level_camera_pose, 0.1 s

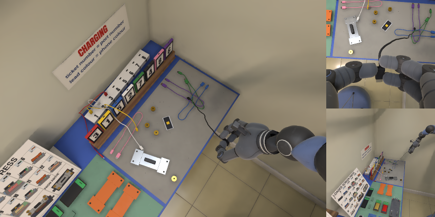R 209 699 153, -32 92 23, 59 0 81, 5, tips 0 -17 159, 15 7 161, -15 15 160. Base. Camera 1880, 1 94 35, 100 -1 0
R552675288468592523559500581005t500500500i500500500m500500500 B500500500

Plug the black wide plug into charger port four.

R552669289468592523559500581000t500508496i500493496m500494497
